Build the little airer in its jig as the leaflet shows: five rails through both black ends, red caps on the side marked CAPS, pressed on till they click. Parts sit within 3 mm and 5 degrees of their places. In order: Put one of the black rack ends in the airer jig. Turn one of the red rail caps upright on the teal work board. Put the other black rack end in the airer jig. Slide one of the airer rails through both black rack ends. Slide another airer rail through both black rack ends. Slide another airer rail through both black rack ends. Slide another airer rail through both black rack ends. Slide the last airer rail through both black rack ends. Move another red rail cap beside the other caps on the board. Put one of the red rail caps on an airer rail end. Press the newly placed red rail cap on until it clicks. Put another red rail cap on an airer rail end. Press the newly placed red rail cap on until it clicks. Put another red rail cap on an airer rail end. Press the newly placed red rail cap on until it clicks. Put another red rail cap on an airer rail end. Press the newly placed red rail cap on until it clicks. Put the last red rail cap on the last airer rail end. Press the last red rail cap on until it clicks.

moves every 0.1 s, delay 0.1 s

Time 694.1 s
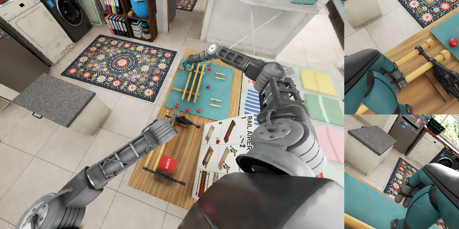C565 R528660416484599506408483534028t515525624i524568626m506569625r490540566e598592331 L498649295557582502574450455028t515475624i524432626m507431626r490460566e422597222

B496498501
B486494503
B472488505
L503501498500500500500 B459482507
B451479509
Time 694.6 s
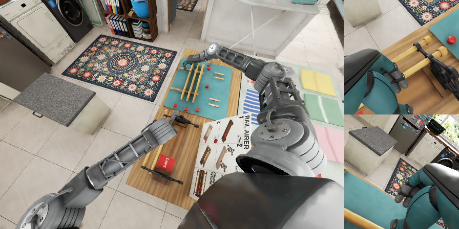C565 R532657412484598506407483533028t515525624i524568626m506569625r490540566e604589328 L504646291557582503575450456028t515475624i524432626m507431626r490460566e429594217

B450479509
B455482508
B464486507
B478491505
hold
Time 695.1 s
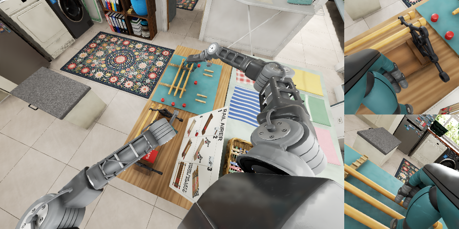C566 R534658413484599506408483535028t515525624i524568626m506569625r490540566e603590328 L503647293557582502574450454028t515475624i524432626m507431626r490460566e426595220

hold
hold
hold
hold
hold
